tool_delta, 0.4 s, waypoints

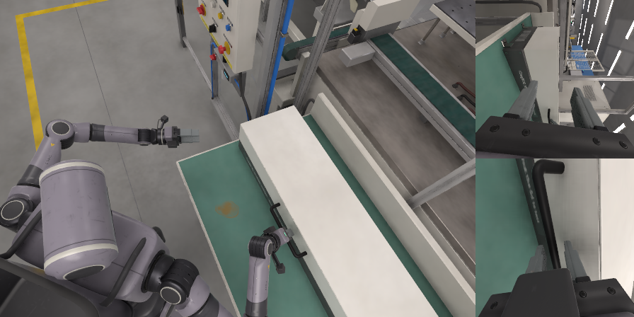R 232 1056 261, 56 75 36, 68 -66 32, 33. L -120 1005 654, 100 4 8, 6 -98 -19, 56. Camera 1186, 5 88 48, 100 -5 0

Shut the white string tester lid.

R497499480502499500507 L500500500500500500500
